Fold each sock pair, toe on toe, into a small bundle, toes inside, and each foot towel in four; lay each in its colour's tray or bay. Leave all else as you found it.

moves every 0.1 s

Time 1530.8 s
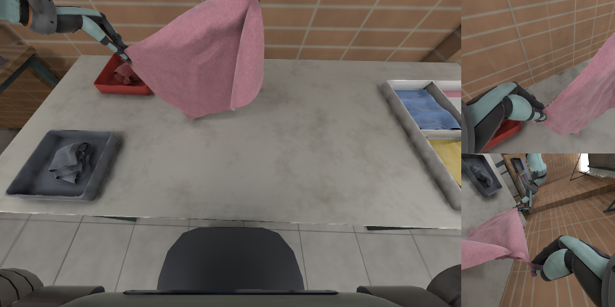C562 R511516345503588547409483539000t509539602i515545605m504543605e594496280 L437549346550586493489498401000t510463605i518459605m502460606e373519263 E500549

R502507500491511500500 L490476498502504508500
R502507500490511500500e490493501 L492476497502504508500
R501507500491510501500 L492475498502505507500
R499508499491510501500 L491475500502505507500
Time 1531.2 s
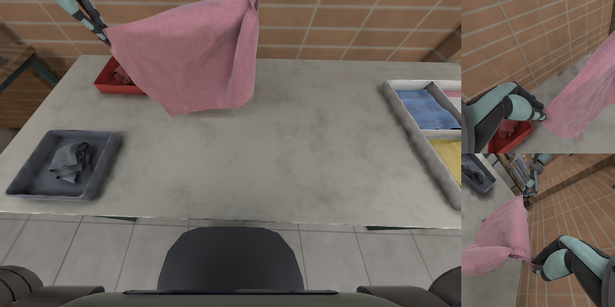C562 R512520346508594534416488553000t508539602i515545605m504543605e590493281 L433540346541591493483500401000t510463605i518459605m502459606e374517264 E500549

R498508499491511500500 L493476500502505507500
R498509501491511500500 L495477499502505508500
R498510500491510500500 L495476498502504508500
R498509500491510500500 L495477498502504507500
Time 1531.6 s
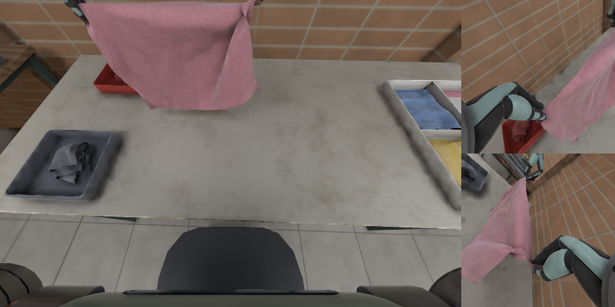C562 R511525346512598518426497567000t508539602i515545605m504543605e585491282 L429530346529595493476500403000t510463605i518459605m502460606e376514266 E500549

R499505499494507501500 L497485498501503504500
hold
L501497498
R502499499 L501498499500500501500
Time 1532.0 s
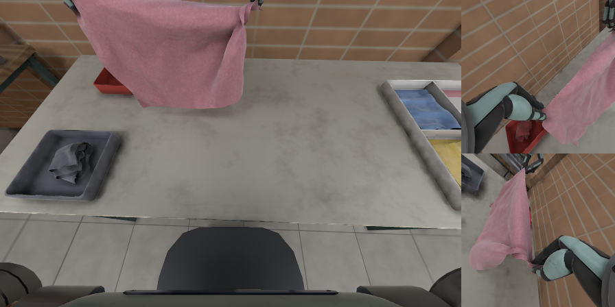C562 R510526345513598512430500572000t508539602i515545605m504543605e583491283 L428526346526596493473500404000t510463605i518459605m502460606e377513267 E500549

L501498499
hold
hold
hold
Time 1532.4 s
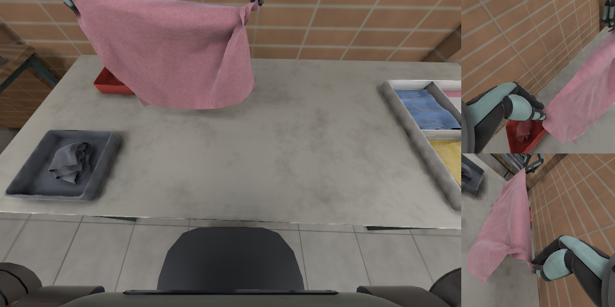C562 R510526346513598512430500572000t508539602i515545605m504543605e583491283 L428527346525597493473500404000t510463605i518459605m502460606e377513267 E500549

R502505499497502503500 L506489500502502504500e507492507
R503513499494505507500 L512480501504505509500
R504515499493506509500 L516478500504506511500
R505516500493506509500 L517479499504506511500
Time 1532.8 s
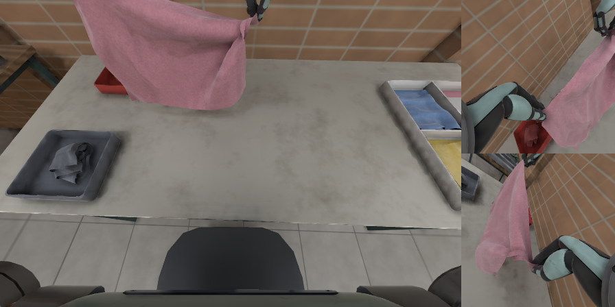C562 R511533346503600503436500577000t508539602i515545605m504543605e585493284 L432520346512599496466501406000t510463605i518459605m502460606e381509271 E500549

R503515500493505509500 L515480499504505511500
R501515499493505509500 L513479500504505510500
R501515499493506509500 L514479500504506510500
R501514500493506509500 L515479500505506511500
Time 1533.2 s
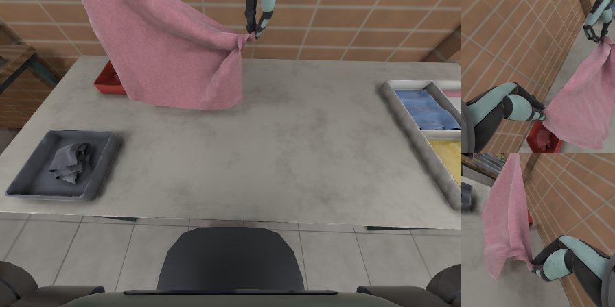C562 R511540346489599492443500582000t508538602i515545605m504543605e589498285 L438511347496600502458500409000t510463605i518459605m502459606e388504275 E500549

R500514500493505509500 L516481500506506511500
R497513499494505510500 L517482500507507512500
R495513499495506510500e503508503 L518483500508508512500
R496514499495506510500 L520484499508509512500
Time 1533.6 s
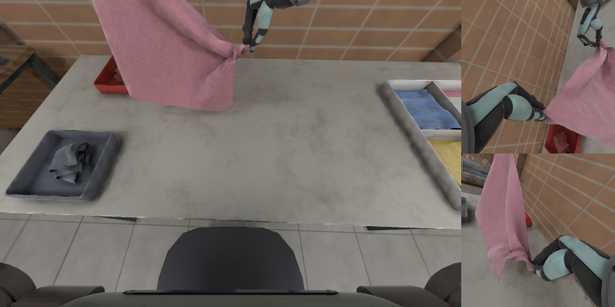C562 R509547346473595485450499586000t508538602i515545605m504543605e591502287 L445503348479597515448502415000t510463605i518459605m502459606e394499279 E500549

R495514499495505510500 L520485499508509512500
R495515499495505510500 L519485500508508512500
R495515499494506510500 L518485500507508511500
R495514498494506509500 L517485499507508511500
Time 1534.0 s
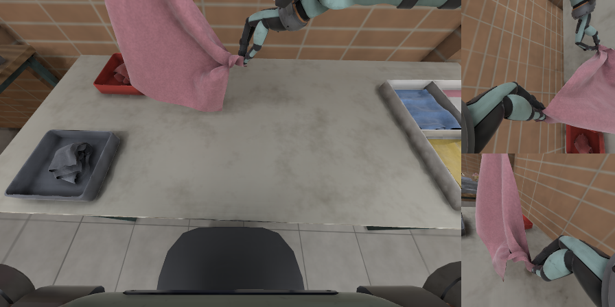C562 R506553346460589481456500590000t508538602i515545605m504543605e593507288 L452498349467590527438501421000t509462605i518459605m502459606e401495282 E500549

R495508498496504508500t506510495i502490496m500498498 L512489499507507509500
R496503498498503506500t505501500i502496499m500501500 L508492499506505506500
R496501499499503504500t504488502i502508501m500511501 L506494499505504505500
R496500499499503504500t504493502i501504501m500505501 L506494499505505505500
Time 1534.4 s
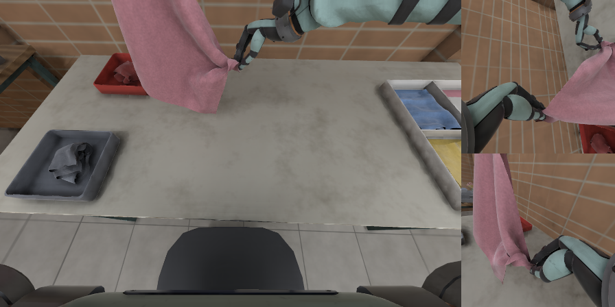C562 R504556345450584480462500593003t511532604i517548605m504548605e594509289 L456494349459582540431501428000t509462605i518459605m502459606e404494283 E500549

R496500499498503504500t504487501i501510500m500509500 L506495499505505505500
R496500499498503504500t501496501i500503500m500502500 L506495499505504504500
R496500499499503504500t500493500i500507500m500507500 L506495499505504504500
R497500499499502504500t499490500i500510500m500510500 L506496499504505505500
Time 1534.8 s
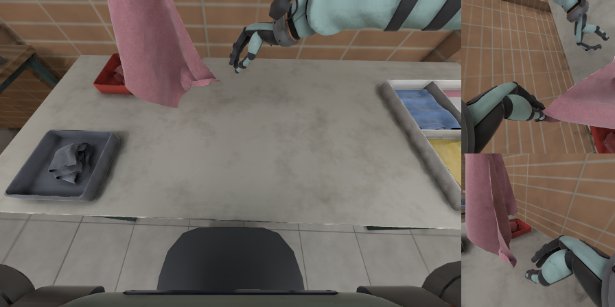C562 R502556346443580480466500594018t513524605i518555606m504555605e594509289 L459492350457576549426501433000t509462605i518459605m501459606e405494284 E500549

R498499499499501503500t499485500i500515500m500514500 L504497499503503503500
Rt500483500i500517500m500517500
Rt500482500i500518500m500517500
Rt500481500i500518500m500519500
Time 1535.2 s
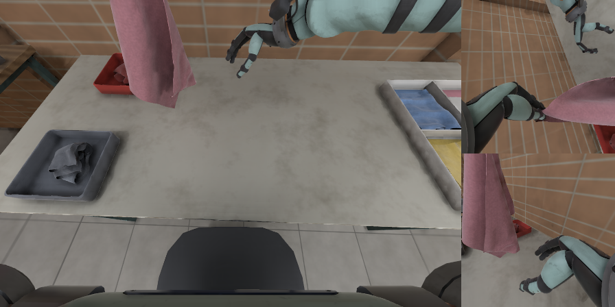C562 R501556346442579479467500594058t513504605i518576606m504575605e594510289 L459492350456574551425501434000t509462605i518459605m501459606e405494284 E500549

Rt500484499i500515499m500518500
Rt500489498i500510498
hold
Rt500497499
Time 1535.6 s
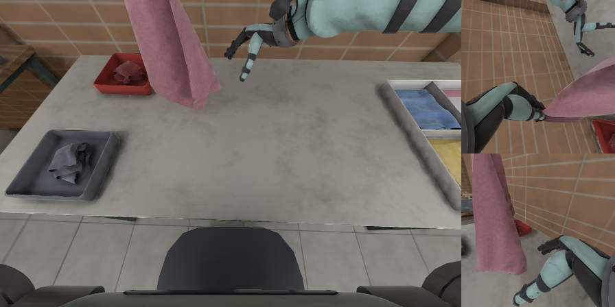C562 R501556346442579480467500594080t513491604i518588605m503589606e594510289 L459492350456574551425501434000t509462605i518459605m501459606e405494284 E500549

hold
hold
hold
hold
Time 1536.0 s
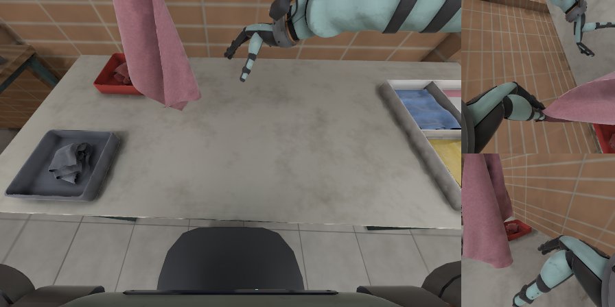C562 R501556346442579480467500594080t512489603i518588605m503590605e594510289 L459492350456575551425501434000t509462605i518459605m501459606e405494284 E500549

L499498498
R499499499
hold
hold
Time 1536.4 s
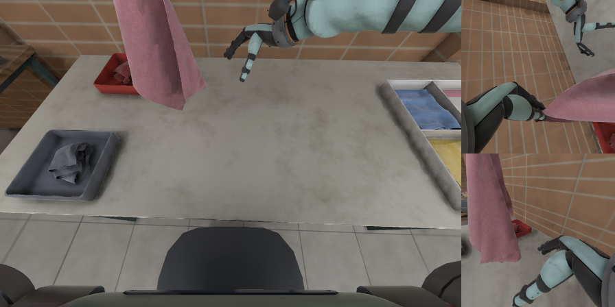C562 R501556346442579479467500594080t512489603i518588605m503590605e594510289 L459492350456575551425501434000t509462605i518459605m501459606e405494284 E500549

hold
hold
R507496497500502502500t500504502i500498501m500498500 L501499498500502500500
R514494496499503504500t500507502i500495501m500495500 L501499498501504500500
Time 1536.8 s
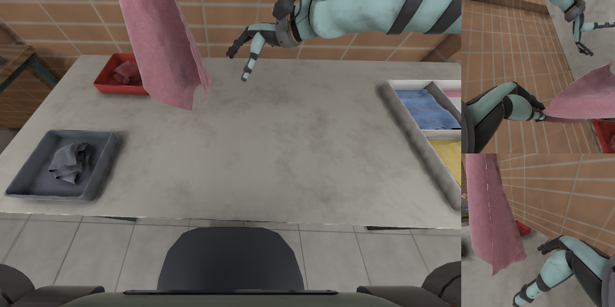C562 R503556345440577480469500595080t512491604i518587605m503589605e595510288 L459492350458575551423501436000t509462605i518459605m501459606e405495284 E500549

R517493495498503505500t500508501 L501499498502505500500
R518493496498504505500i500494500m500494500 L502498497502506500500
R518493496499504505500m500495500 L502498497502507500500
R517493496499503505500t500504500i500495500m500493500 L501498498503507500500
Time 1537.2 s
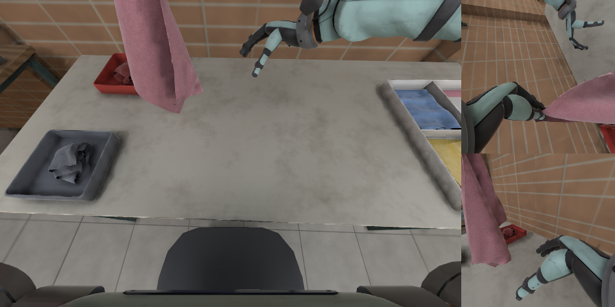C562 R510553344434573482474499596071t512498605i518580606m504583605e602511283 L460492350462573557418503442000t509462605i518460605m501459606e402497284 E500549

R517492496498503505500t500507500m500490500e514504489 L501499498503508500500
R517492496498503505500t500507499i500494500m500489500e513504489 L502499497503509499500
R517492496499503505500t500509500i500490500m500490500e514505488 L501498497503509499500
R517492496499504505500t500508500i500490500m500495500 L501498497503510500500
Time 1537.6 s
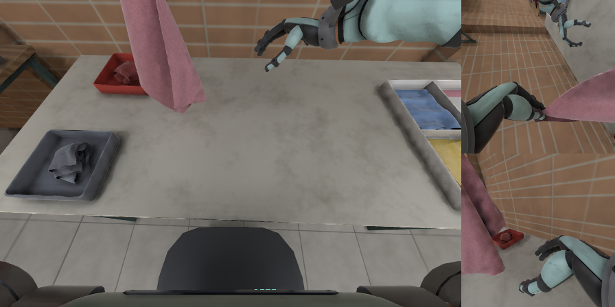C562 R519550343426566485479499598050t512507605i518571606m504570605e609513277 L461492349472570566411506455000t509462605i518460605m501459606e399500284 E500549

R512492497499503505500t500502500i500497500m500496500 L502498496503511500500
R507494498499502504500t500501500i500496500m500496500 L502499496504511500500
R504494498499501504500t500501500m500497500 L501499497504512499500
R504493498499501504500i500496500m500497500 L501499497504513499500
